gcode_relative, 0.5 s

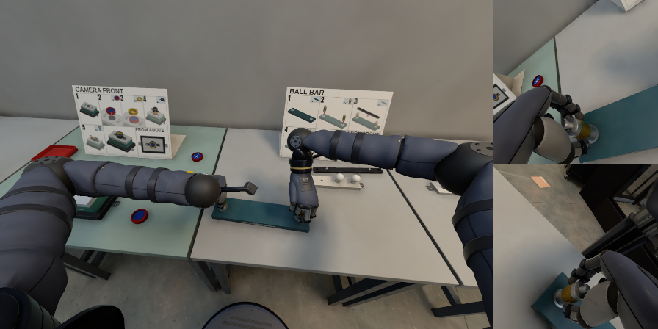R 437 -120 64, 0 0 -100, -97 -24 0, 26, tips 15 26 125, 24 67 126, 6 68 125, -10 40 66, -22 39 60. L 440 140 63, 0 0 -100, -98 -21 0, 27, tips 15 -25 124, 24 -66 126, 6 -68 126, -10 -40 66, -21 -39 60. Camera 130 12 557, 70 10 -71, 14 -99 0

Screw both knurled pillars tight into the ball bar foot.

T1 G91 G1 X0.0 Y0.0 Z0.0 A0.0 B0.0 C0.0 S6.8
T1 M100 (thumb) 1.1 9.2 -2.6
T1 M100 (index) -0.5 -6.6 -1.4
T1 M100 (middle) 0.0 -4.4 -1.0
T1 M100 (little) 0.4 0.5 -1.0
T2 G91 G1 X0.0 Y0.0 Z0.0 A0.0 B0.0 C0.0 S19.7
T2 M100 (thumb) 0.1 1.4 0.1
T2 M100 (index) -0.5 3.1 -0.4
T2 M100 (middle) 0.0 5.7 0.1
